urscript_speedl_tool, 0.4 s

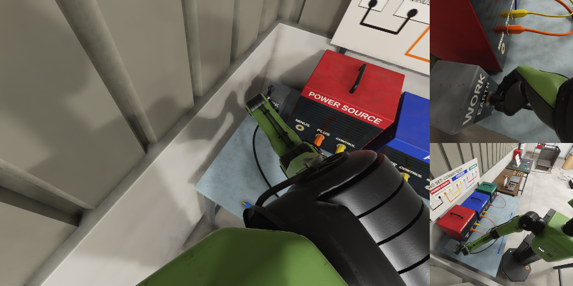R 231 722 595, -4 70 72, 73 50 -45, 17, tips 14 29 124, 24 59 124, 6 63 125, -10 43 55. Base. Head -33 58. Camera 800, 0 85 53, 100 0 0

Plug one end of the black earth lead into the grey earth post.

speedl(in_tool([0.022, -0.001, 0.015, 0.00, 0.00, -0.02]), a=5)
rq_move(250)
set_thumb([0.000, 0.000, 0.000])
set_index([0.000, 0.000, 0.000])
set_middle([0.000, 0.000, 0.000])
set_ring([0.000, 0.000, 0.000])
set_base([0.000, 0.000, 0.000])
set_head([0.00, 0.00])
